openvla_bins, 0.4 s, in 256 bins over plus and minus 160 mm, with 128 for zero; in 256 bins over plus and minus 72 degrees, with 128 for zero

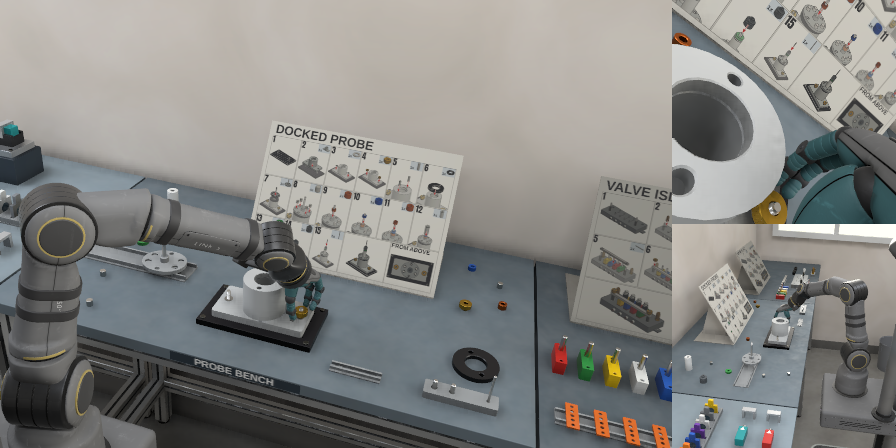R -64 157 1150, -9 87 48, 58 -35 74, 36, tips 13 15 104, 20 63 105, 5 63 105. Base. Camera 1592, 9 -87 -48

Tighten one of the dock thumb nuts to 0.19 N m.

128 128 128 131 94 109 113 128 128 128 128 128 128 128 128 128 128 128 128
